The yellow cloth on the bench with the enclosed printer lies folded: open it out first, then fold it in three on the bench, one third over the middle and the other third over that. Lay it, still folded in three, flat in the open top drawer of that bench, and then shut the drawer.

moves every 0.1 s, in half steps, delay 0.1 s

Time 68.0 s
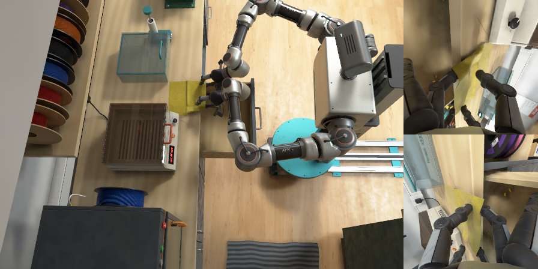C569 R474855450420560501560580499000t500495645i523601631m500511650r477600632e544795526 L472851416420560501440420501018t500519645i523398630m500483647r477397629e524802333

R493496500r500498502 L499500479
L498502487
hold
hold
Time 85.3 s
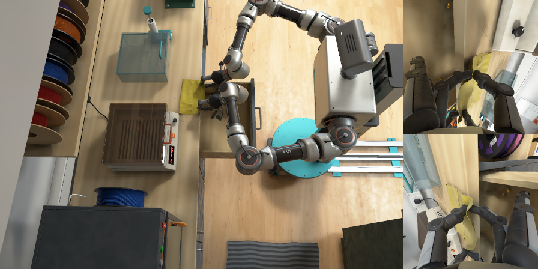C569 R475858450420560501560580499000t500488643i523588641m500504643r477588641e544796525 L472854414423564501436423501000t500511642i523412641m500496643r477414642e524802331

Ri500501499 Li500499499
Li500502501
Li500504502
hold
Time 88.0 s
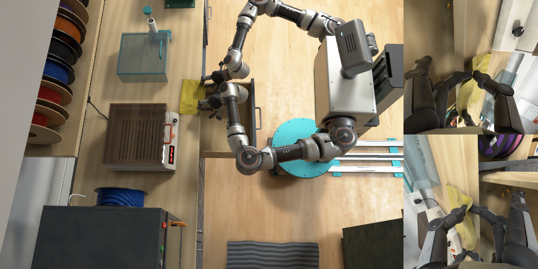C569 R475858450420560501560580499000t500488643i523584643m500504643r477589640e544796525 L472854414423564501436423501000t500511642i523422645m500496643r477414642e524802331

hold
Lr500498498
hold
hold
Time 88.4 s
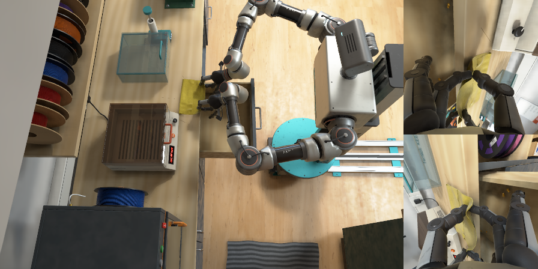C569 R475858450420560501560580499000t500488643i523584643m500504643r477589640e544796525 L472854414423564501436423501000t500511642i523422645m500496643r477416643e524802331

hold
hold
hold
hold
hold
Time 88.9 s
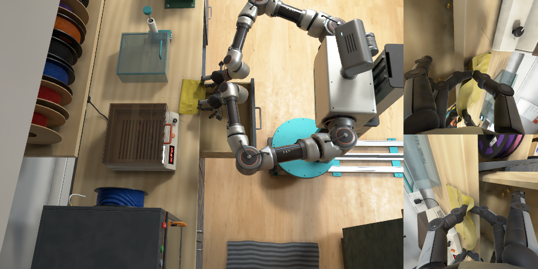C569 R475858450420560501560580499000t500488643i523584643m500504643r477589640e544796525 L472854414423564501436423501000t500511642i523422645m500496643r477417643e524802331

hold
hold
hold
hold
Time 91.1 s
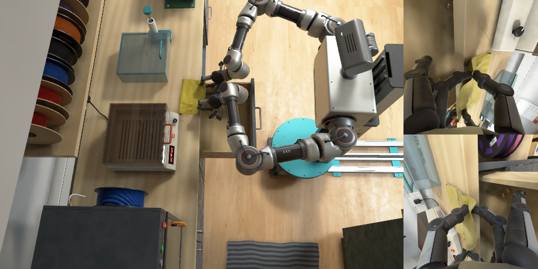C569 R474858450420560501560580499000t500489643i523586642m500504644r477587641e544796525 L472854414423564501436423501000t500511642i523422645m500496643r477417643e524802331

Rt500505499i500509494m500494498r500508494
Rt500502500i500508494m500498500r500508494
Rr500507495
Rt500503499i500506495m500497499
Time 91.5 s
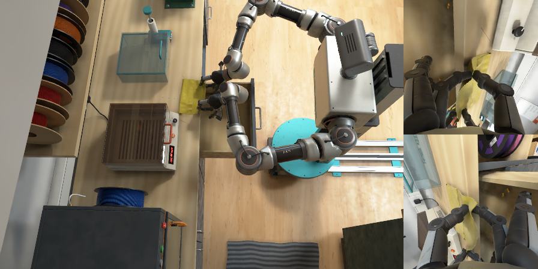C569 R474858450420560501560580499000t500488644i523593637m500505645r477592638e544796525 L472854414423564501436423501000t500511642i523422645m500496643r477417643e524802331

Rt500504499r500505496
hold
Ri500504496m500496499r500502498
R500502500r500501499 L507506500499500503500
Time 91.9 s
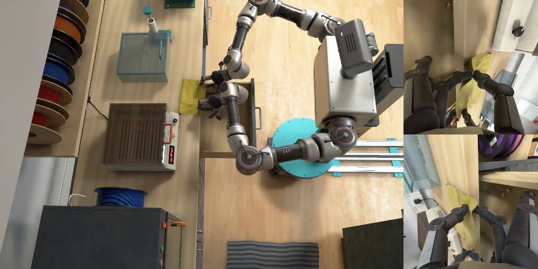C569 R474858450420560501560580499000t500488644i523594636m500505645r477598633e544796525 L472854414423564501436423501000t500511642i523422645m500496643r477417643e524802331

R502502499r500499500 L514514500499500506500
R503502501m500495498r500498501 L520516501500500507500
R506502501t500506498m500494497 L522514500
R510502501m500493497r500498501 L522514500499500503500
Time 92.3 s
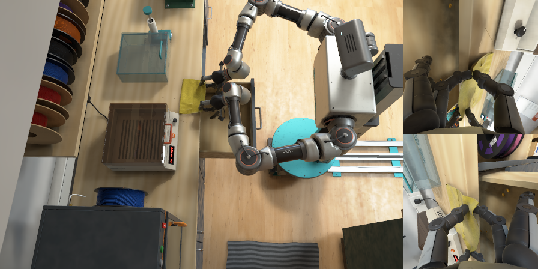C569 R475858450420560501560580499000t500488644i523594636m500504645r477596634e544796526 L476856414421561501439421501000t500511642i523422645m500496643r477417643e524804331

R513502498t500507497i500504497m500492496r500498502 L521512499
R511500498t500508497m500490496 L516508499
R507500500t500509497i500503498m500489495r500498502 L510506501501500502500t500475486m500534476
Rt500510496m500488494 L506504501501500504500t500480490i500501500m500527483
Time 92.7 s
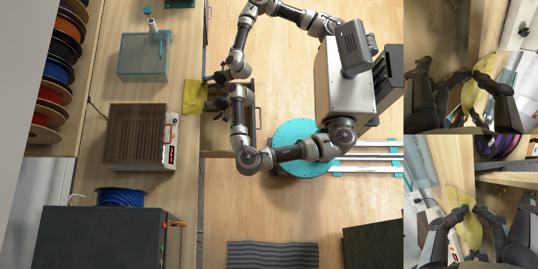C569 R477858450420560501560580499000t500488644i523597634m500504645r477595635e544796526 L479858413420560501440420501000t500511642i523422645m500496643r477417643e524805331

Rt500511495m500486493r500498501 L503502501499500506500t500483492m500524486r500495497
Rt500512495m500485492r500498501 L500504500501500504500t500487494i500496498m500519490
Ri500499500m500484492r500498501 L498504501501500504500t500495499i500486493m500505498r500490493
Rt500513494i500499501m500483491 L497504499499500506500t500506502i500477486m500490503r500486489
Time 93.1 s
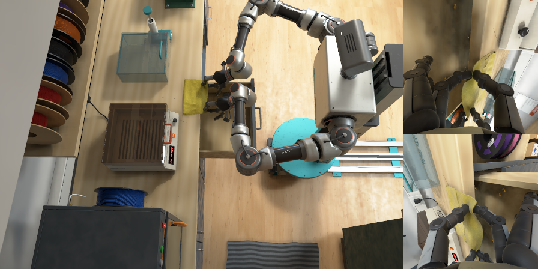C569 R478858450420560501560580499000t500489644i523597634m500504645r477592637e544796526 L480859414418557501443418501000t500512643i523421645m500495643r477414642e524806332

Rt500514494i500498502m500481490r500499501 L500504500499500506500t500505502m500490503r500488491e499496506
Rt500515493i500496503m500480489r500498501 L500502500501500504500t500512502m500483503r500490492
Ri500498501m500479488 L500502500501500504500t500504501i500494494m500494502
Rt500516492i500499501m500478487r500498501 L498506501501500504500t500507500m500493500r500495496
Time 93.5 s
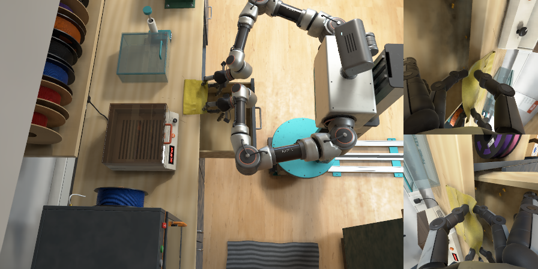C569 R478858450420560501560580499000t500489644i523594636m500504645r477590638e544796526 L480859414416554501446416501017t500518645i523401632m500483646r477405636e524806332

Rt500517492i500498501m500477487r500499501 L497506502501500504500t500502500m500499500r500496497
Rt500518491i500496502m500476486r500499501 L496506501t500507500m500493500r500496496
Ri500498501m500475485r500498501 L496506501499500503500t500502500i500499500m500498500r500496496
Rt500519490i500497502m500474484r500498501 L494506502499500503500t500506500i500500501m500493500r500496496
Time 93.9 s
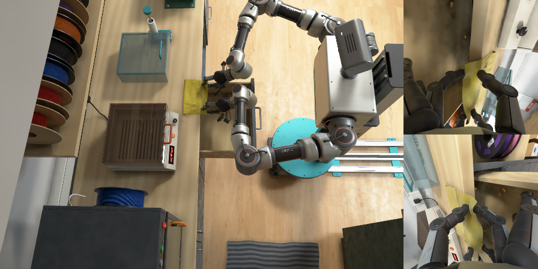C569 R478858450420560501560580499000t500489644i523590638m500505645r477589639e544796526 L479861414415552501448415501027t500523645i523398629m500479647r477402633e524807333

Rt500520490i500496502m500472483r500498501 L489506502499500503500t500501500i500500501m500499500r500493494
Rt500520489i500495503m500471482r500498501 L482506502t500507500m500494500
Rt500521489i500496502m500470481 L474504500t500502500m500499500r500496496
Rt500522488m500469479r500498502 L477500501501500502500t500505500i500499499m500496500
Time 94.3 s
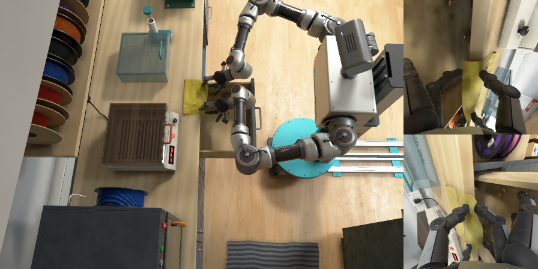C569 R478858450420560501560580499000t500490644i523587640m500505645r477587640e544796526 L476862414414551501449414501035t500527645i523398630m500474647r477398630e524808334

Ri500498501m500468478 L483494499t500501500m500499500
Rt500523487i500498501r500498501 L494488502499500496500m500499500r500499499
Rt500524486m500467476r500498501 L503486501501500490500t500498500i500499499m500502500
Ri500498501m500466476 L507486500500500486500t500497499m500505499
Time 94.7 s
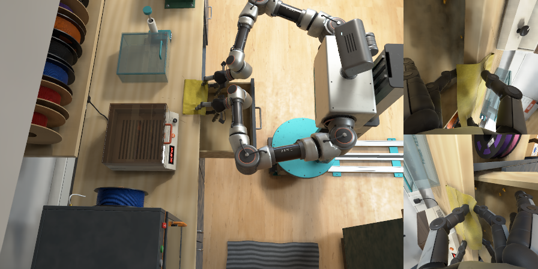C569 R478858450420560501560580499000t500490644i523585641m500505645r477584642e544796526 L473860414415552501448415501039t500529645i523398630m500473647r477398629e524807333

Rt500525485i500498501m500465474r500498501 L507486500501500483500t500488497i500501501m500518495r500503503
Rt500526485i500498501m500464474 L504490499500500486500t500499500i500499499m500502500r500500501
Rt500526484i500498501m500463472r500497501 Lt500489497i500501500m500514495r500503503
Rt500527483i500498501m500462471 Lt500503501i500498498m500493502r500499499
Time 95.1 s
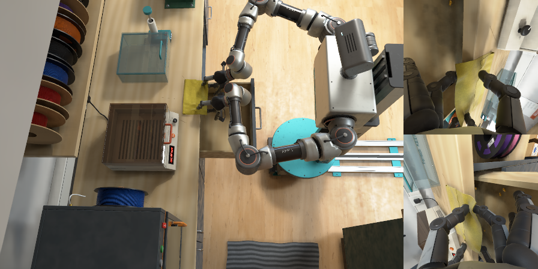C569 R478858450420560501560580499000t500490644i523583642m500505645r477583643e544796526 L474858414421561501439421501023t500523644i523399631m500482645r477398630e524805332

Ri500497502m500462470r500498501 Lt500501501m500496502
Rt500528482m500461469r500498501 Lt500502502
Rt500529482m500460469 Lm500498501r500497497
Ri500498501m500460468r500498501 Lt500497500m500502500r500498498
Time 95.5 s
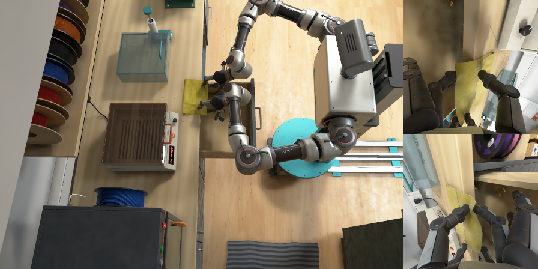C569 R478858450420560501560580499000t500490644i523580644m500505645r477580644e544796526 L474858414421561501439421501027t500523645i523400632m500479647r477399631e524805332

Lt500494498i500498498m500509497r500499499
Ri500498501 Lt500499500i500497497m500501500r500498498
Rr500499501 Lt500495499i500498498m500507498r500498498
Lt500488496i500501500m500517494r500501500
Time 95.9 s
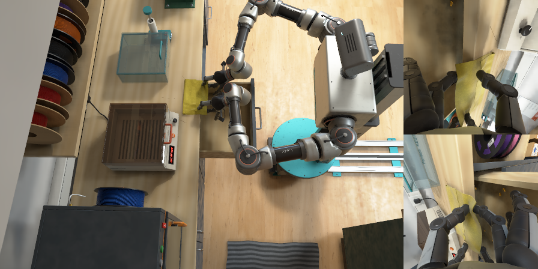C569 R478858450420560501560580499000t500490644i523578645m500505645r477579645e544796526 L474858414421561501439421501019t500520644i523401632m500483645r477400632e524805332

Lt500498501i500497497m500501501r500497497
Rr500499500 Lt500493498i500497497m500508497r500497498
Lt500504502i500498498m500491504r500498498
Li500495495m500495502r500496496
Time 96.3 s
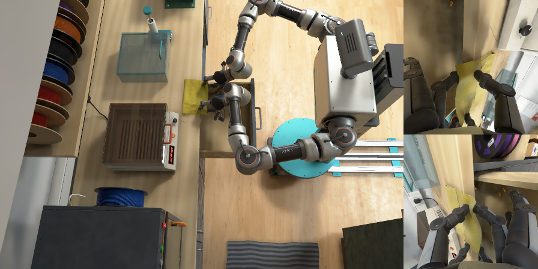C569 R478858450420560501560580499000t500490644i523578645m500505645r477577645e544796526 L474858414421561501439421501005t500514643i523403634m500491643r477401632e524805332

Lt500497499i500496496m500505499r500499499
Lt500486494i500497498m500522490r500504503
Lt500501501i500494495m500498501r500498498
Lt500499501i500495495m500500501r500499499
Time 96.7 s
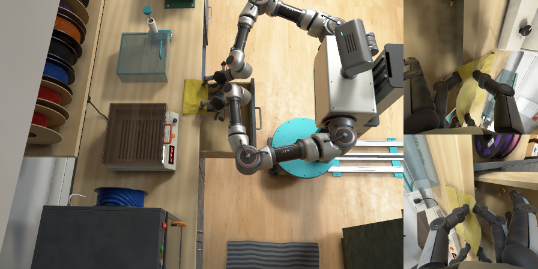C569 R478858450420560501560580499000t500490644i523578645m500505645r477577645e544796526 L474858414421561501439421501000t500512643i523402633m500495643r477402632e524805332

Lt500491497i500499499m500511495r500502502
Lt500482491i500504503m500526485r500506505
Lt500477488i500506505m500531480
Lt500474484i500506505m500535474r500506505
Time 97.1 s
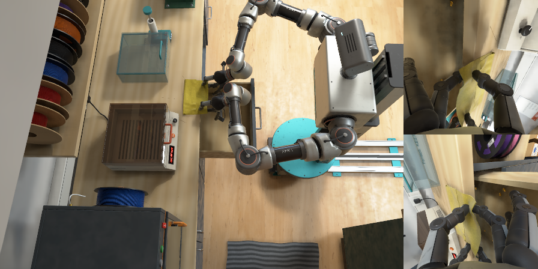C569 R478858450420560501560580499000t500490644i523578645m500505645r477577645e544796526 L474858414421561501439421501000t500511643i523402633m500495643r477404635e524805332

Lt500473484i500506505m500536473r500507505
Lt500473483i500507505
Li500507505r500505504
Li500504503m500537472r500505503
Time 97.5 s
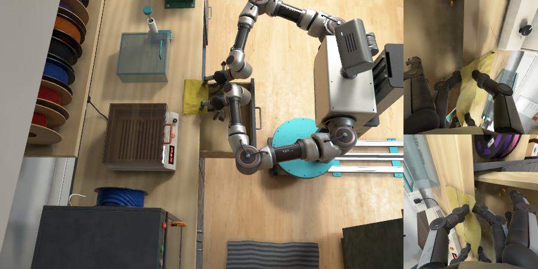C569 R478858450420560501560580499000t500490644i523578645m500505645r477577645e544796526 L474858414421561501439421501000t500510643i523410639m500495643r477411640e524805332

Li500504502r500505503
L500502500i500501501r500503502
Lr500503501
Lt500474484i500502501r500502501
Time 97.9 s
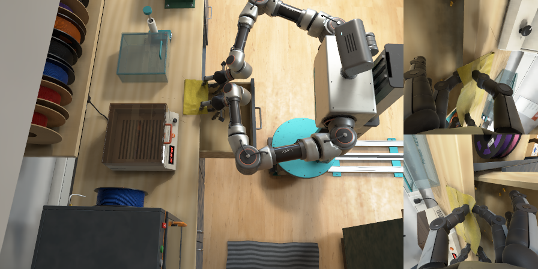C569 R478858450420560501560580499000t500490644i523578645m500505645r477577645e544796526 L474858414421561501439421501000t500510643i523412641m500495643r477415642e524805332

Li500501500
Lr500503501
Li500502501
Li500504502
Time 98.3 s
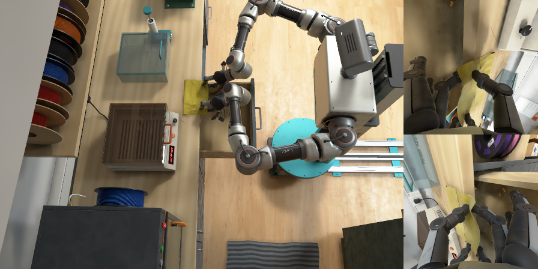C569 R478858450420560501560580499000t500490644i523578645m500505645r477577645e544796526 L474858414421561501439420501000t500510643i523414642m500495644r477419644e524805332

R504498499501500497500 L503498501501500497500i500505503r500503501
R522488500501500483500 L517488501498500482500r500503501
R533476503500500467500e507466507 L528480503498500468500i500503501
R521466503499500462500e506460501 L519474504499500462500i500501500
R500460500499500462500 L504472502501500461500i500501500e498476504
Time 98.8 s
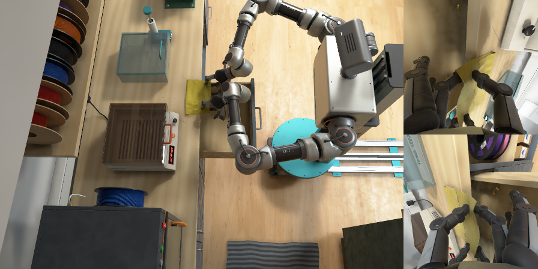C569 R482855450431572501572569499000t500490644i523578645m500505645r477578645e545790527 L478856415431572500428431501000t500510643i523419644m500495644r477422645e524802332

R478456500500500460500 L486472500500500460500i500503501e498478511
R465456501499500455500 L472472501499500458500
R455462501498500453500 L465474501501500454500
R451472501498500453500 L463476502500500452500
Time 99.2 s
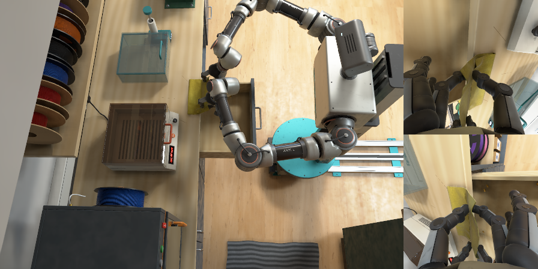C569 R478846451456590501590544498000t500490644i523578645m500504645r477578645e543787521 L475850415456590500410456501000t500510643i523422645m500495644r477422645e523799336

R448490500498500453500 L465486501501500454500
R448508500501500457500 L469498501501500457500
R455522501500500464500 L473510499500500464500
R464526500499500469500 L476516499499500469500
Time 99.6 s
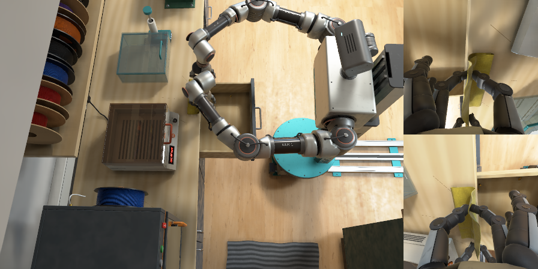C569 R468845451489599500599511498000t500490644i523578645m500505645r477578645e536791503 L469848415490599500401490501000t500510643i523422645m500495644r477422645e522799349

R472530501499500477500 L478520500499500477500
R478530503501500483500t500528482m500460469r500501500 L481520500500500481500t500475485m500535474
R485520503501502490500t500521488i500507496m500470480r500508496 L486516500500500488500t500477487m500533477
R493510500t500507497i500514492m500491495r500517491 L491508501t500478488i500499500m500531479
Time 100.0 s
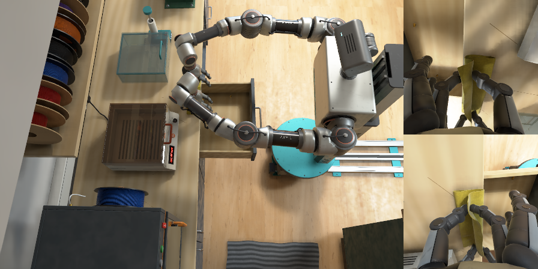C569 R463852451507600499600493499000t500490644i523578645m500505645r477578645e533796488 L465852415508600500400508502000t500510643i523422645m500495644r477422645e523800361

R496504501t500498501i500523485m500506501r500515491 Lt500484493i500492496m500523487r500493497
R496500501502500503500t500496501m500508501r500513491 L497498499t500497499i500486492m500505498r500486492
Rt500494501i500512491m500510501r500507494 L497498499499500503500t500505502i500481488m500493502r500482489
R497498499m500507501r500507494 L497500499501500504500t500507502i500484489m500490503r500486491
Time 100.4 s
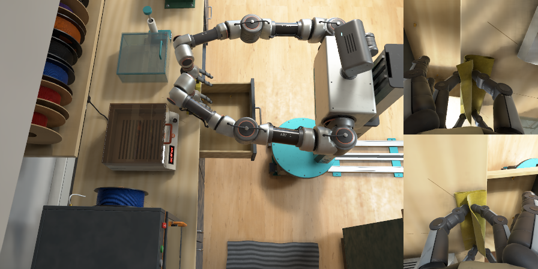C569 R462852451507600500600493498004t500488644i523599632m500510646r477593637e533796487 L464852415508600500400508502000t500510643i523413641m500494644r477414641e523800362

R496500501499500503500t500495500 L497500499t500508502i500489492m500488503r500490493
R496498501501500504500t500496500i500501499m500503500 L494500499499500503500t500505501i500493494m500493501r500493495
R493498500500500507500t500495500m500504500r500505496 L491498501500500507500t500506500m500494500r500494495
R488498500499500510500t500497500m500503500 L487496502500500512500t500503500m500498500
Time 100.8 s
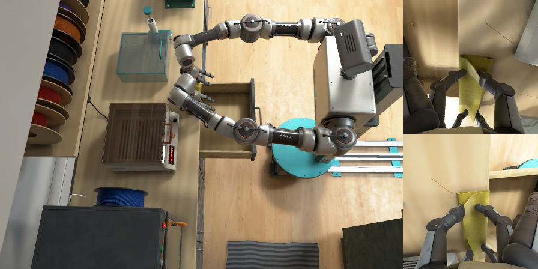C569 R461852451504600500600496498015t500483645i523602630m500516646r477595635e533796488 L463852415505600500400505502015t500517645i523399630m500484647r477401632e523800361

R484498501500500512500t500494500m500506500 L483498499500500512500t500506500m500494500
R481496500502500513500t500497500m500503500r500504496 L478498500500500512500t500503500m500498500
R478498500500500512500t500495500m500504500r500504496 L474498500500500512500t500505500m500496500
R478498503499500510500 L472498501499500510500t500503500m500498500
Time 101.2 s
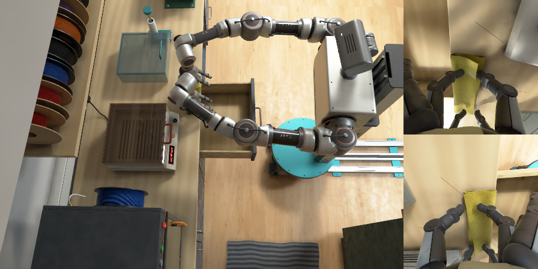C569 R457851451496600500600504498025t500478645i523602629m500521646r477599632e533795489 L459852415496600500400496502024t500522645i523398629m500480647r477398629e523799360

R478498500498500508500t500497500m500503500 L472498501500500507500t500503500m500497500
R483494499499500510500t500499500m500501500 L477494501501500509500t500501500m500499500
R497484499501500516500 L493482500501500516500
R516472502501500521500t500501500m500499500 L512472500500500522500t500498499m500503499
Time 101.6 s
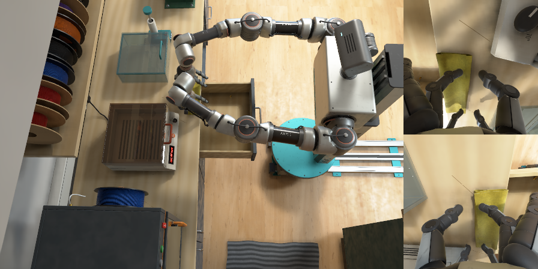C569 R453851451488599500599512498030t500476645i523602629m500523647r477599633e534794492 L453851415489599500401489502029t500524645i523398629m500477647r477398629e523798360

R534468502501500521500t500506499i500499501m500492498r500503497 L531468499500500522500t500499500m500501500
R548474500499500517500t500503500i500501500m500498500r500504496 L545474499500500519500
R554484498498500511500t500506499i500499501m500492498r500503497 L554486498500500512500t500494499i500500501m500509498r500502502
R552494500499500506500t500513495i500495504m500482493r500501499 L552494500501500504500t500498500m500502500r500499500
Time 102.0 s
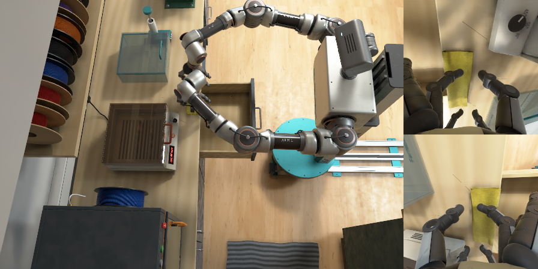C569 R461845451473596500596527498023t500479645i523603629m500519646r477598633e538788508 L460845415474596500404474502027t500523645i523398629m500478647r477398629e522795346

R532500501t500499500i500500499m500501501r500502498 L532498498t500493498i500502502m500510497r500502502
Ri500504496 Lt500501501i500501500m500497501r500499499
Ri500504496m500511504r500503498
Ri500504496 Lt500503501i500498499r500499499
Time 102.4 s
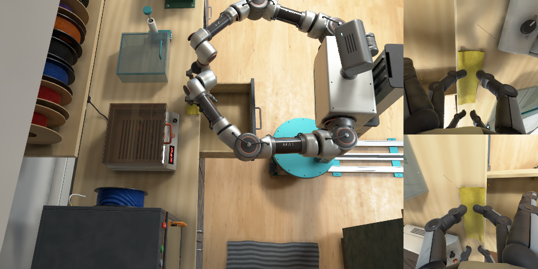C569 R466844451472596500596528498018t500481644i523598633m500517646r477596635e539787512 L466844415473596500404473502018t500520644i523399630m500484646r477398630e523795343

R497504499501500494500t500499501i500504496r500504497 L496504501499500496500t500501500
R487518499499500477500i500504496r500505496 L487520502499500477500
R477534498498500461500 L478536503501500461500
R476542496499500462500 L476542504500500464500
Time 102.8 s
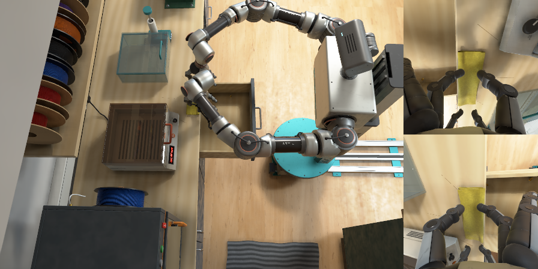C569 R465847451483599500599517498023t500479645i523598634m500520646r477601631e536791503 L465847415484599500401484502023t500521645i523397629m500480647r477398629e522798351

R483540496501500476500 L484538501500500474500
R496530498501500490500i500504496 L496530501
R506520501501500497500 L506522501499500498500
R517512501 L516512499
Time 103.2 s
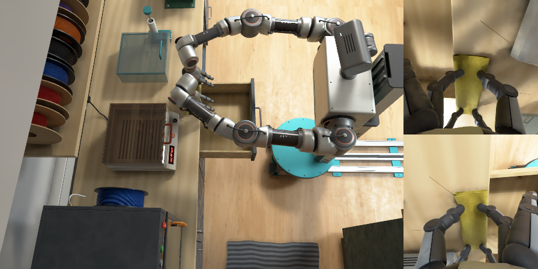C569 R462854450500600499600500498023t500479645i523597634m500519646r477603629e534796494 L462855416501600500400501502023t500521645i523397629m500481647r477398629e522801359

R524510501 L525506498m500499500
R527510501i500504497 L528506499
R527506501 L528502499m500498501
R524492501500500500500m500501501 L522488500
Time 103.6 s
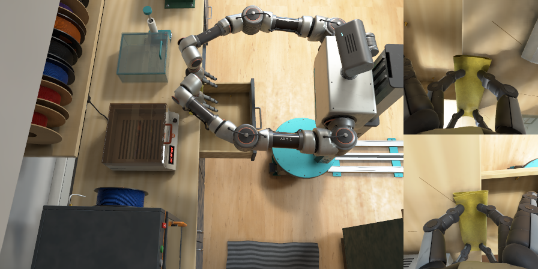C569 R468854450499600500600501498023t500478645i523598634m500519646r477603629e535795500 L468855415500600500400500502022t500521645i523397629m500482646r477398629e522802353

R517480501501500504500t500499500i500504496m500502501 L516474499501500504500t500501500m500497501
R519478500501500523500m500502500 L519476500501500523500m500498500
R526486500501500542500t500497500i500504497m500503500 L526486500499498543500t500503500m500497500
R532496501502500554500t500496500m500503500 L532496498500500555500t500504500m500497500
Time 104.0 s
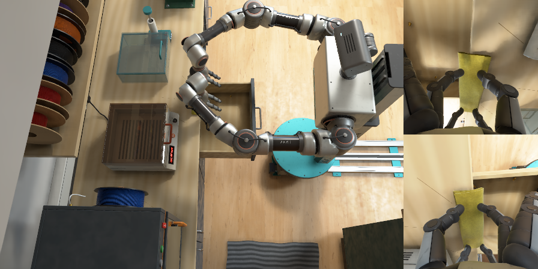C569 R471851450486599501599514498025t500478645i523599632m500521647r477603629e538791511 L471851415487599500401487501025t500522645i523397629m500479647r477398629e522799343

R532500501500500559500t500497500 L532502501500500559500
R532504501499500560500t500495500i500501499m500504500 L531504499500500559500t500505500m500496500
R531506499499498560500t500498500m500502500 L531506499500500559500t500503500m500497500
R531506499500498559500t500495500m500505500 L531506499501500561500t500505500m500495500
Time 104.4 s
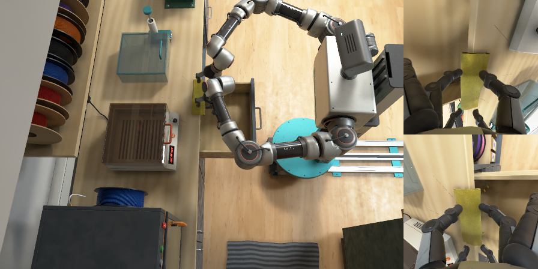C569 R477851450444583501583556498033t500474645i523603629m500524647r477603629e545786524 L477851415445584500416445501033t500526645i523397629m500476647r477398629e524796333

R528506499502500554500e504500509 L527504501501502557500
R515502497500500533500e499500498 L516502502500500533500e498508504
hold
hold
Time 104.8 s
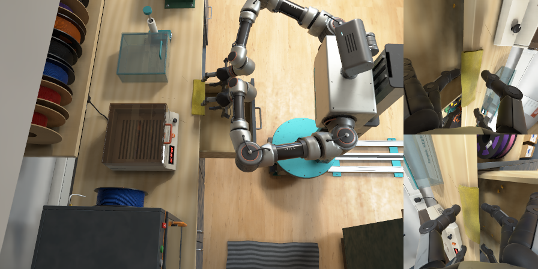C569 R481851450421561501561579499040t500470645i523602629m500528647r477603629e545786526 L481851415421562501438421501041t500530645i523397629m500472647r477398629e524797333

R500500500500502500500
hold
hold
R493524500501500509500t500499500m500501500 L494524499499500510500t500501500m500499500
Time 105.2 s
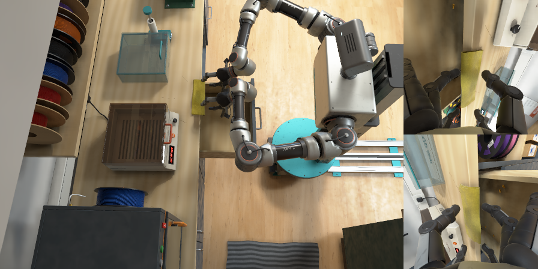C569 R481851450421561501561579498041t500470645i523602629m500528647r477603629e545787525 L481851415421562501438421501041t500530645i523397629m500471647r477398629e524797334

R488544500500500519500 L488546500500500519500
R483546499500500519500 L485546503500502519500
R480534499500500514500m500501500 L479534501500502514500
R476522499501500509500e493518490 L476524499501500509500
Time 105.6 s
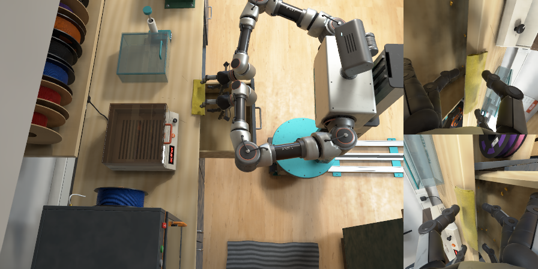C569 R478859450415552501552585499042t500469645i523602629m500529647r477603629e543795523 L478859416415552501448415501043t500531645i523397629m500471647r477398629e523803335

R471512500t500501500m500499500e494502487 L471512500t500499500m500501500
R477502501m500499500e497500495 L476502499
R487496502t500503500m500497500e500498500 L486494500499500498500t500497500m500503500
R497492502499500496500t500506499i500499501m500491498r500498501 L498490501499500496500t500494499i500501501m500510498r500501501
